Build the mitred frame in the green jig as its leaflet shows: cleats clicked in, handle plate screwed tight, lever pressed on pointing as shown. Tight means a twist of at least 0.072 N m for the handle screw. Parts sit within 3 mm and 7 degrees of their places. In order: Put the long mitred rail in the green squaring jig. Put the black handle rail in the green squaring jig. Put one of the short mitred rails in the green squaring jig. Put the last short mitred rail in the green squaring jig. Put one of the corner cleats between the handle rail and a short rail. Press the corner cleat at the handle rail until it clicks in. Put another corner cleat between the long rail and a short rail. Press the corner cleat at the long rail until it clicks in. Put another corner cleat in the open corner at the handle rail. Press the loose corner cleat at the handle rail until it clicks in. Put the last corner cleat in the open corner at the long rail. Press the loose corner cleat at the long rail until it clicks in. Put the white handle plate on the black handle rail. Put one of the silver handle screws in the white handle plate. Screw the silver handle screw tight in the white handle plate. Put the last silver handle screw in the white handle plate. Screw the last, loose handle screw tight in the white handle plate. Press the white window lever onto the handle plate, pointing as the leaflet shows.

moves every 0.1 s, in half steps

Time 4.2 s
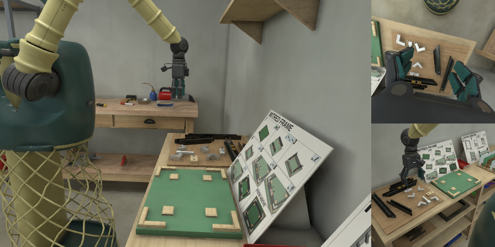C514 R494543547499600500510500599088e409410502

R567578555500494498500
R567580555500494498487
R567580557502494498500e587570531
R569580556502494498488e591578512
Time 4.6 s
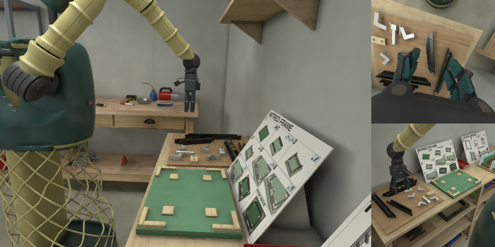C514 R507558558499600500506500600068e428424511

R569578554502494498500e587582509
R569576554502494498486e583588509
R567576557500494498500e582596501
R565576555500494498500e575598506
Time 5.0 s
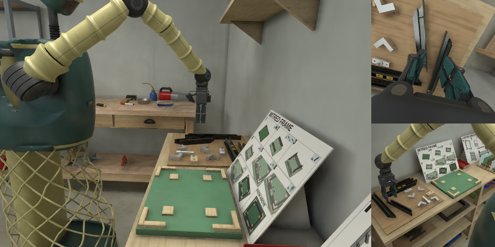C514 R524578571499600499501501600044e447444512

R556570547e562590503
R543560536502498496500e548576502
R528542524e532554501
R517524515e520534498
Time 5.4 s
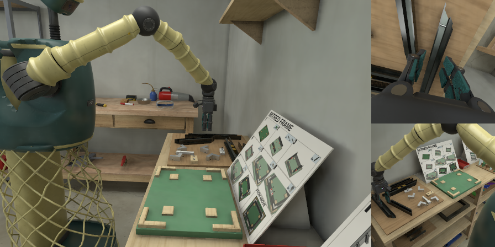C514 R533590578500600500499500600044e459462513

R508510505
hold
R498500500
R498500500500500500500
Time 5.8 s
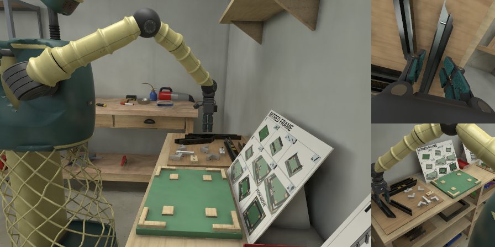C514 R533590579500600500499500600044e460464513

R500500500
hold
R500500500
R498508502
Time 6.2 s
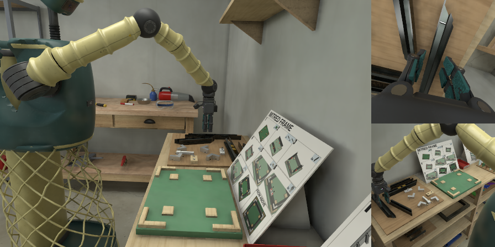C514 R533591579500600500499500600044e460464513

R498518502
R498532502e513524493
R498536500e521532482
R498532500e515526489
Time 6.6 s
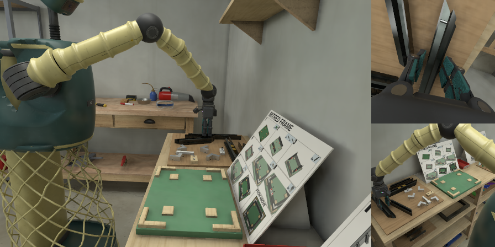C514 R533598579500600500499500600044e462468512

R500520500
hold
R498502500
R500500500500500500476
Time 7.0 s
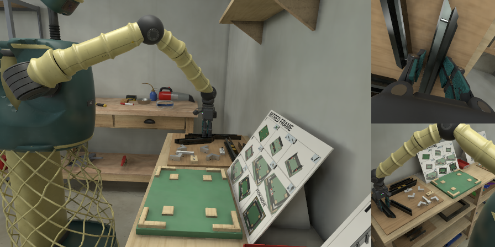C514 R533600579500600500499500600044e463470512

R500500500
hold
hold
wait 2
R500486500
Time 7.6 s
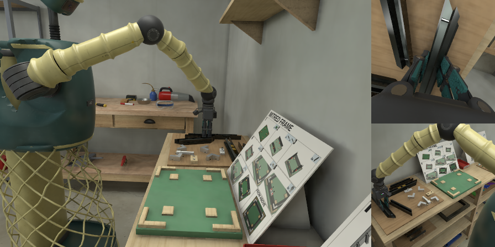C514 R533599579500600500499500600028e463470512

R500470496
R498446480
R499428460500498500500
R500430430500490500500e484448429
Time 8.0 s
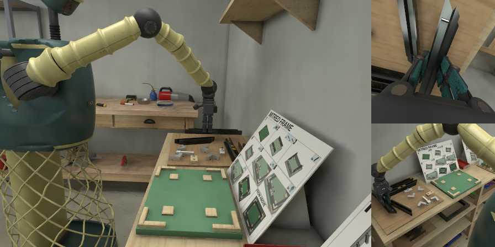C514 R533589575500600500499500600028e460463507

R500446402500482500500
R502472383500474502500
R502490377500466502500e495486392
R499500376500464500500e494496388
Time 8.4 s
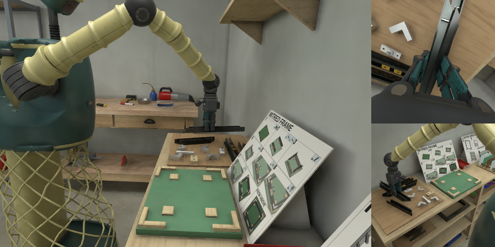C514 R533582550500600501479499598028e458456485

R499500376500464500500e491498392
R501498373498464500500e487502393
R503498375498464500500
R501500375500464500500
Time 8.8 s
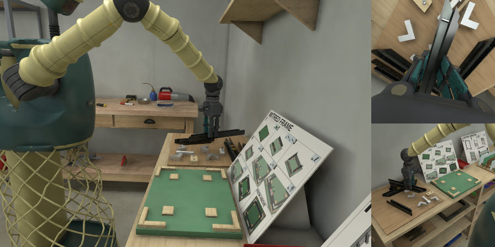C514 R533582523500600500453500588028e455456461

R501500375500464500500
R502498377500464500500e475516400
R501498375498464500500e471520398
R499500374498464500500e468522402
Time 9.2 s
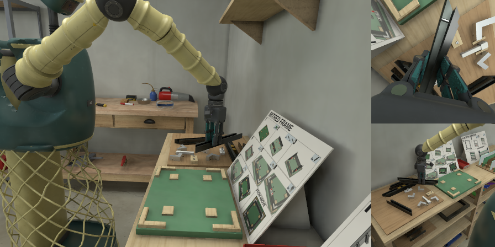C514 R533582495500600500430500571028e449459439

R499500374500464500500
R502498377500464500500
R502496379500464498500e461524419
R502498377500464498500e459530419
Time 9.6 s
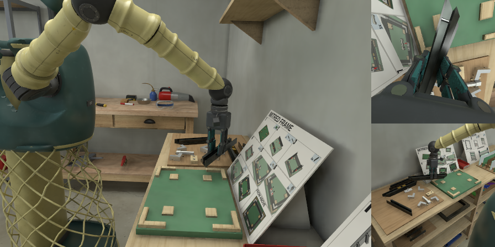C514 R533582467500600501413500548028e440464419

R501500375500464500500e461532425
R503498373498464500500e462532431
R502498377498466500500e461530437
R499500390500468500500e463528447
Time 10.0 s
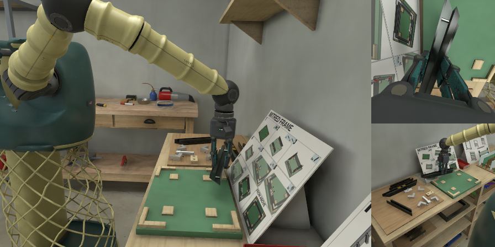C514 R533582439500600500403500523028e431472403

R498500406500472500500e470526456
R500506426498480498500
R501514444498486498500
R500526454500490500500
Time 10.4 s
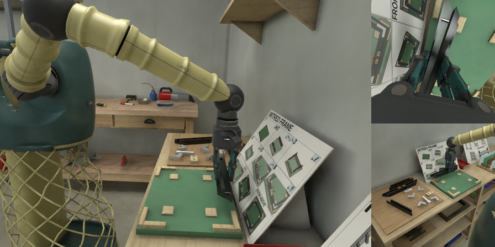C514 R533584421500600500400500506028e426477395

R499534462500496500500
R500534472
R501524484
R499512494
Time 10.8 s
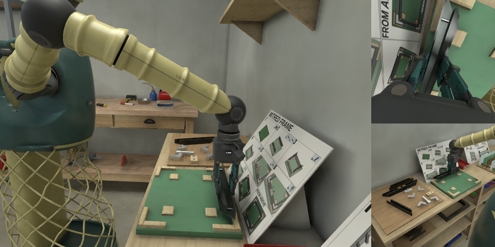C514 R533591415500600500400500504028e426481394

R498502500
hold
hold
hold
hold
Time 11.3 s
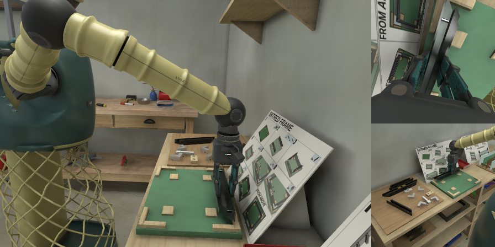C514 R533592414500600500400500504028e426481394

hold
R500496504
hold
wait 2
R498498504
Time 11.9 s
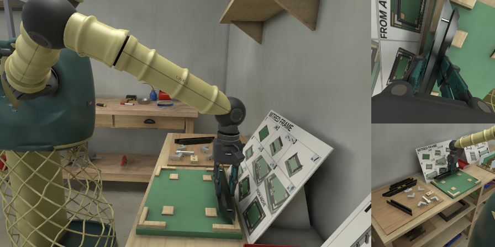C514 R533592414500600500400500504028e426481394

R497496506496498500500
R497498506e502498504
R498504504e502506500
R498510500e504508500
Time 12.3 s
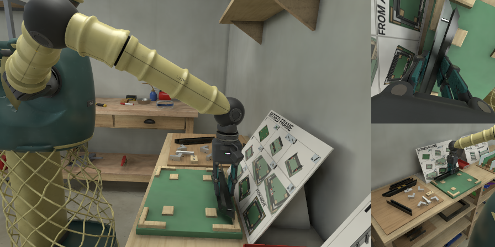C514 R532593415500600498400500503028e427481394

R498508502e504504500
R498504504e504504500
R498502504e502506498
R498506502502500500500
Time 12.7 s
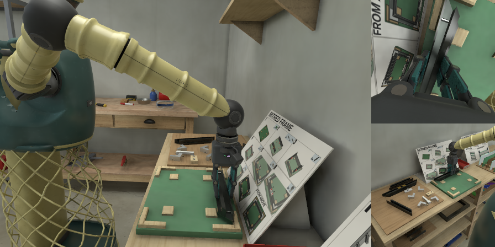C514 R532594415500600499400500503028e427482394

R500510502
R500510502500498500500
R498510502
R498508502498500500500
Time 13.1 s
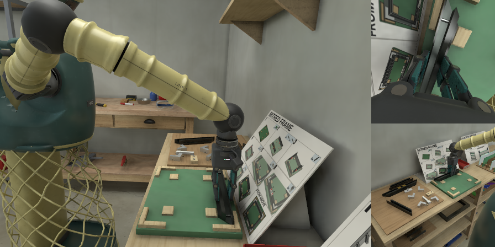C514 R532596415500600501400500503029e427484393

hold
hold
R500500502500500500500
hold
hold
hold
R500498502
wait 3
R500500502500500500515
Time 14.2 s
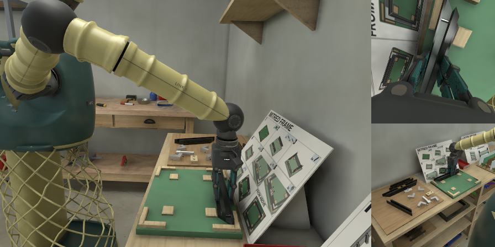C514 R532596415501600501400501503028e426484393

R500500502500500500513
hold
hold
R498498500
hold
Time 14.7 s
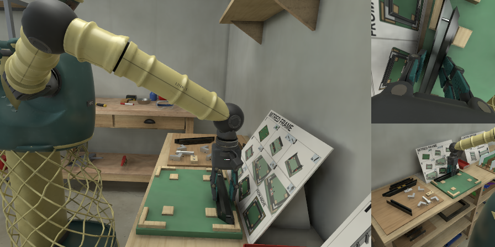C514 R532596415501600501400501503042e426484393

hold
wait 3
R500500500498500502500
hold
hold
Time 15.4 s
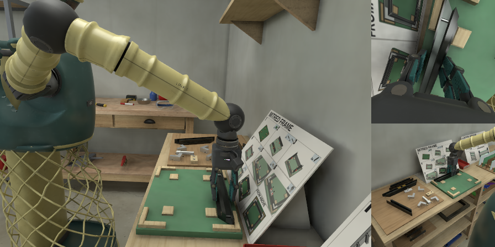C514 R532596415500600500400500503042e427484393

hold
R498488502
R499476506
R498458524
